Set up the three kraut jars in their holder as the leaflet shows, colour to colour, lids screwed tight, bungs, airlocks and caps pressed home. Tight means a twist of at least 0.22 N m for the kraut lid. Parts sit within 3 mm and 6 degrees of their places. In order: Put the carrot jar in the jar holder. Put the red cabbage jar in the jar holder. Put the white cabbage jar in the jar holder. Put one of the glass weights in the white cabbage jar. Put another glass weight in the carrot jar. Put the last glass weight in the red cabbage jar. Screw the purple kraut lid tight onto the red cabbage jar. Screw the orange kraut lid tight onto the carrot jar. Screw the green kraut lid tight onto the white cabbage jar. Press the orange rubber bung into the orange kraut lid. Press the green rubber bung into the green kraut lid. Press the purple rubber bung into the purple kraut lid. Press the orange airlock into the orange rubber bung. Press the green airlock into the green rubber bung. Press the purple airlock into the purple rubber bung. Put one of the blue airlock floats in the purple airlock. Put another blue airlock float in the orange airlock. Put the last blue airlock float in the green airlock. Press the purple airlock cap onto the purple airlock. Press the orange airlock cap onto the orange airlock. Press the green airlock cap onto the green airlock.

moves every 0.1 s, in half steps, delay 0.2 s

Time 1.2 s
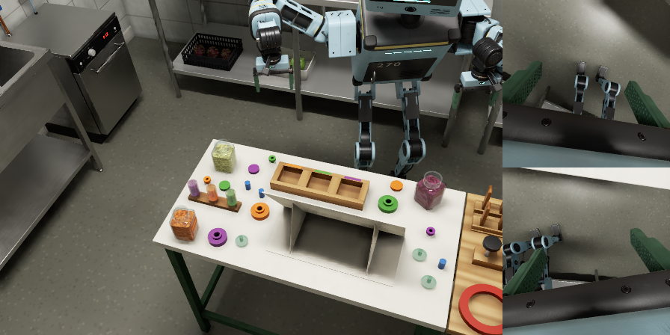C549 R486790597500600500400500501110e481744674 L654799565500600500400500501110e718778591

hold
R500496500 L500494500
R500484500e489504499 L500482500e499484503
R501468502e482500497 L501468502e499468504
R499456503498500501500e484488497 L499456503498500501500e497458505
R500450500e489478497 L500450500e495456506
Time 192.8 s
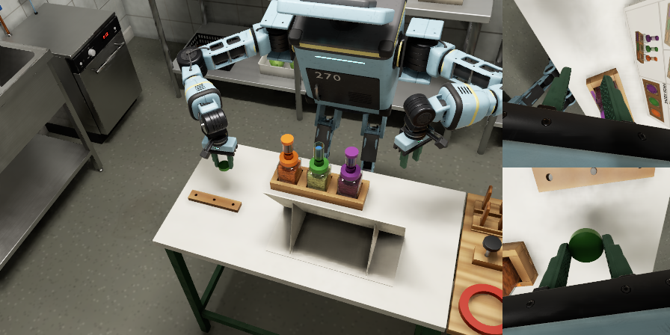C549 R439822538500600499403500525042e414764611 L589796503500600500415500447040e662750523

R587418492e519466450
R599430490e527466441
R610450490
R617460487
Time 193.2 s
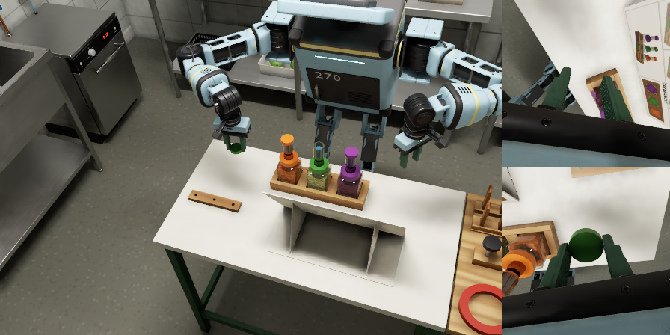C549 R454800536500600500403500525042e416755602 L589796503500600500415500447040e662750523

R622472488499500498500
R622480488
R622482488e562478427
R622484488e573476427
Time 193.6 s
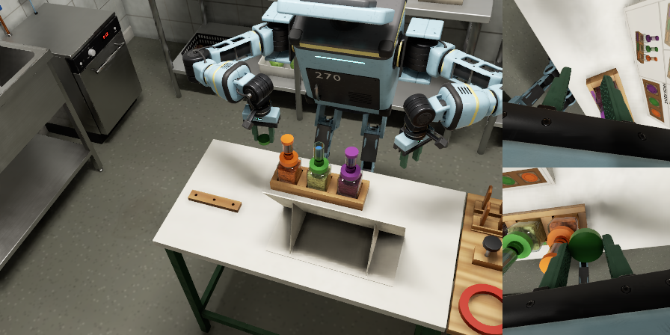C549 R480791534500600500403500525042e426750586 L589796503500600500415500447040e662750523

R622492488e579480431
R615500488e583490436
R589512492e564500454 L500500500
R558520495
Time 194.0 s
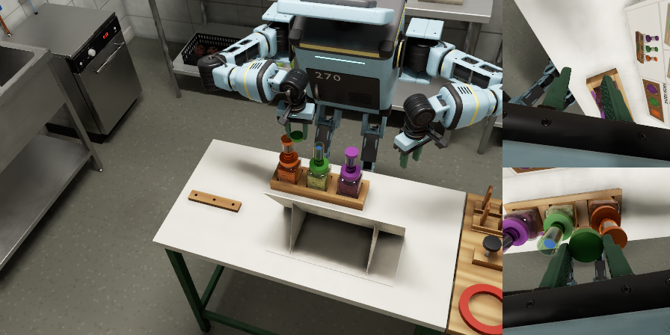C549 R507787531500600500403500525042e442746570 L589796503500600500415500447040e662750523

R526514496
hold
R500500500
hold
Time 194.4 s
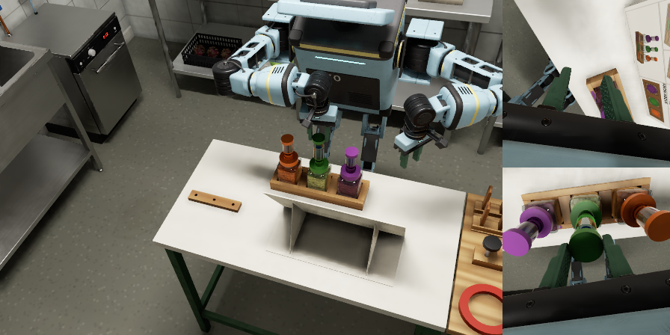C549 R521790529500600500403500525042e452746562 L589796503500600500415500447040e662751523

R500502500
R500514500
R498534501
R498542501e496532500
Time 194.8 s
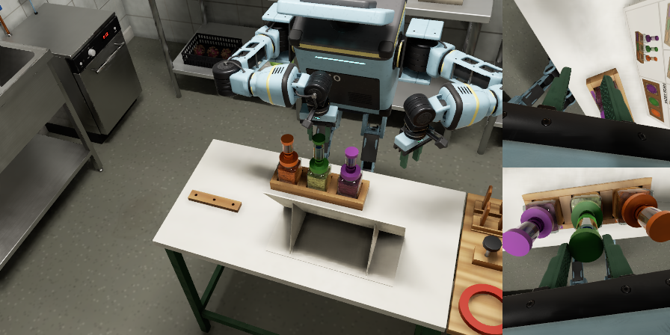C549 R521791529500600500403500525042e452746562 L589796503500600500415500447040e662750523

R498528501e499526498
hold
hold
hold
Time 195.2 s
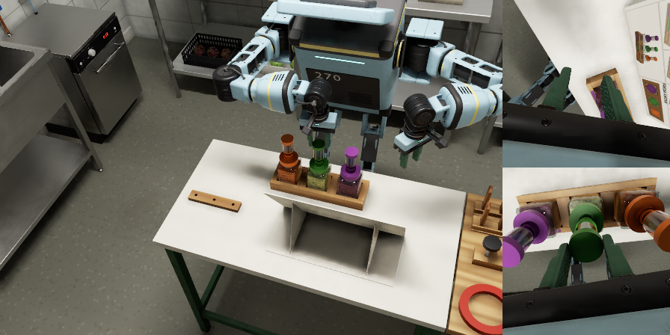C549 R521798529500600500403500525042e451751562 L589797503500600500415500447040e663750523

R500500500500500500514
R500500500500500500511
hold
R500492500
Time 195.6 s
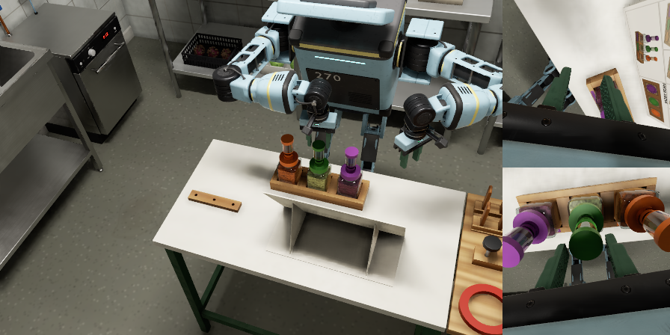C549 R521798529500600500403500525056e451752562 L589796503500600500415500447040e662750523

R501480497500500500460
R501478497500500500460
R500490500500500500468
hold
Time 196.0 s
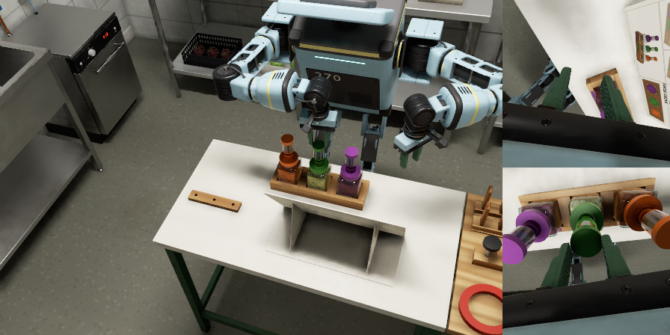C549 R521795529500600500403500525032e452751562 L589796503500600500415500447040e662750523

hold
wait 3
R500502500
R500508500
R498516501
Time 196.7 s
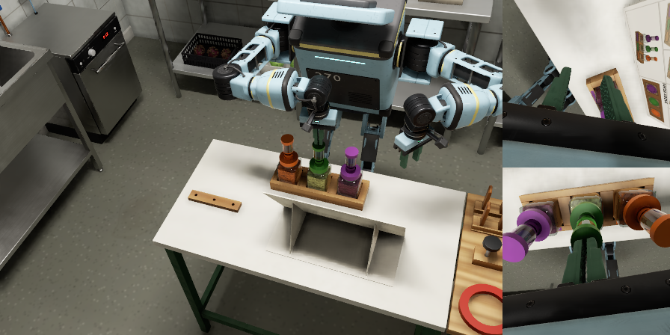C549 R521794529500600500403500525004e452750562 L589796503500600500415500447040e662750523

R498512501
hold
R500502500
hold
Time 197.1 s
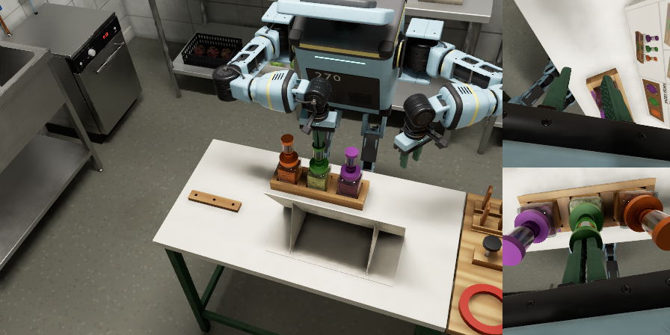C549 R521796529500600500403500525004e451751562 L589796503500600500415500447040e662750523

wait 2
R500498500
R500492500
R500486500e501480502
R500488500
hold
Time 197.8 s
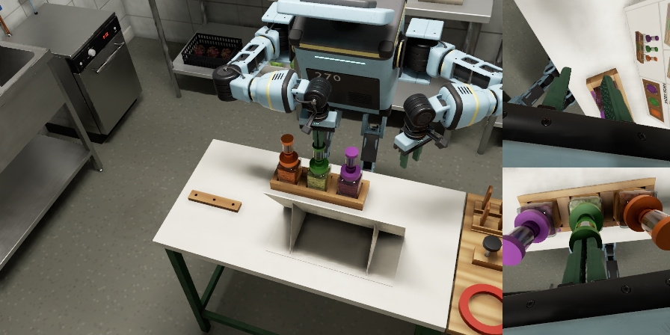C549 R521796529500600500403500525004e451751562 L589796503500600500415500447040e662750523

hold
hold
R500496500
R496492501500500500505
R476486511
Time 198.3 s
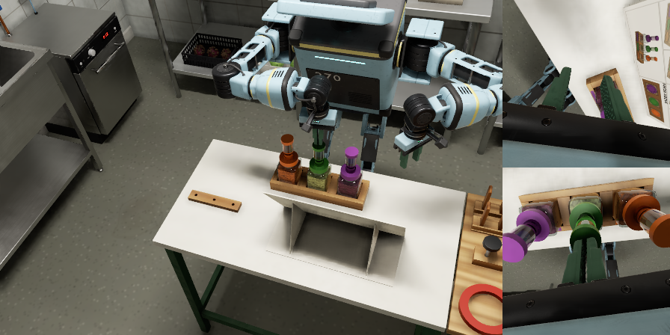C549 R521794529500600500403500525004e451749562 L589796503500600500415500447040e662750523

R450482526500500500513
R421484541
R400488553500500500511
R391496557e411500586
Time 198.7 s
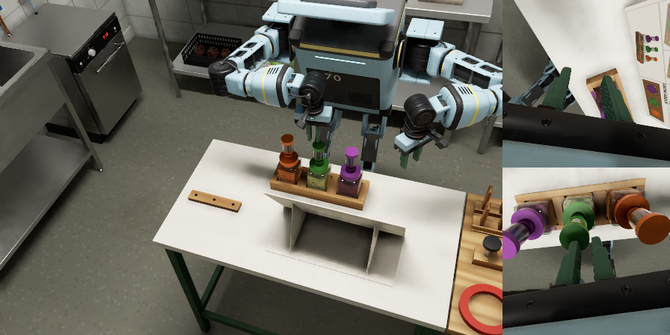C549 R515792532500600500403500525020e446748566 L589796503500600500415500447040e663750523

R390500555501500502509e414504595
R390502555
R389504557
R393510556
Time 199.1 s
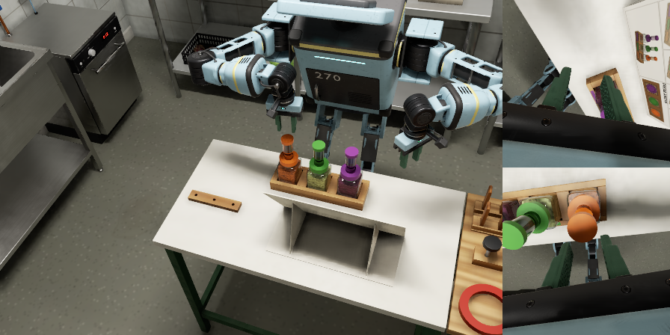C549 R492790544500600499403500525040e427748584 L589796503500600500415500447040e663750523

R400516553
R427526539
R455530523
R480520510
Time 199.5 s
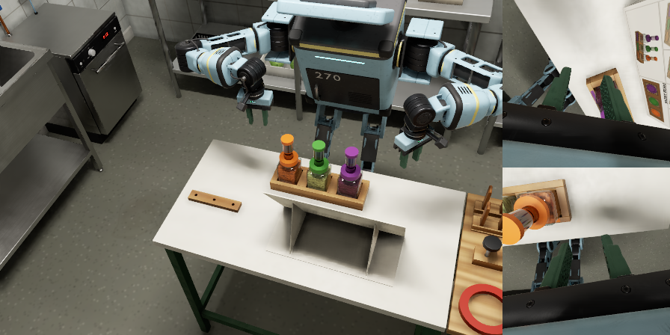C549 R469792556500600499403500525040e414753609 L589796503500600500415500447040e663750523

R494506502
hold
hold
hold
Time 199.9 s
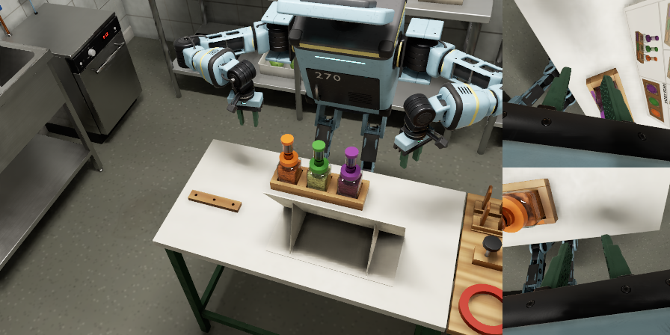C549 R463796560500600500403500525040e412755616 L589796503500600500415500447040e663750523

hold
hold
hold
hold
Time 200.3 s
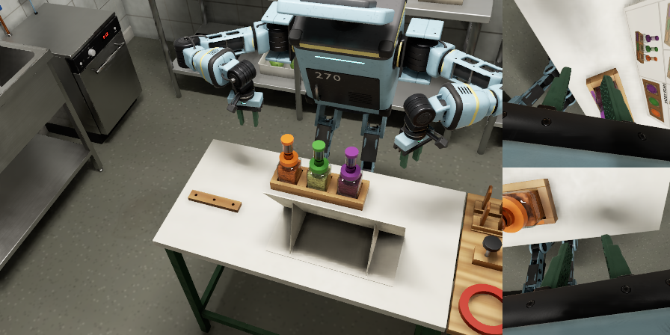C549 R463796560500600500403500525040e412755616 L589796503500600500415500447040e662750523

hold
hold
hold
hold
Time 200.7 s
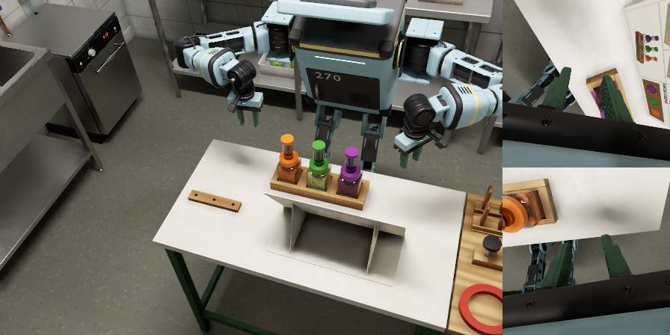C549 R463796560500600500403500525040e412755616 L589796503500600500415500447040e662750523

done
